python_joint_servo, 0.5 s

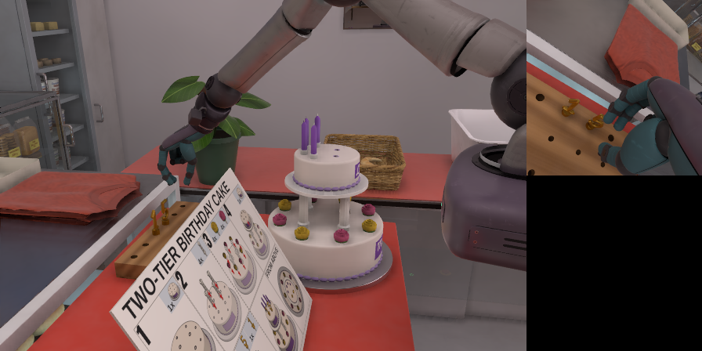R joints 15 63 4 65 35 22 -55, 746 -85 160, 0 1 -100, 98 22 0, 22, tips 15 29 124, 24 65 125, 6 65 125, -10 40 65, -21 39 59. Torso joints 866. Base. Camera 107 727 539, 43 -83 -35, -89 -45 -2
arm.servo_j([0.254, 1.098, 0.068, 1.128, 0.615, 0.389, -0.966])
arm.gripper.move(0.022)
arm.move_thumb(0.015, 0.029, 0.124)
arm.move_index(0.024, 0.065, 0.125)
arm.move_middle(0.006, 0.065, 0.125)
arm.move_ring(-0.010, 0.040, 0.065)
arm.move_little(-0.021, 0.039, 0.059)
torso.move(0.866)
base.move(0.000, 0.000, 0.000)

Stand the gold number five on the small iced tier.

arm.servo_j([0.146, 1.300, -0.076, 0.830, 0.604, 0.451, -0.771])
arm.gripper.move(0.023)
arm.move_thumb(0.015, 0.027, 0.124)
arm.move_index(0.024, 0.066, 0.125)
arm.move_middle(0.006, 0.066, 0.125)
arm.move_ring(-0.010, 0.040, 0.067)
arm.move_little(-0.021, 0.039, 0.060)
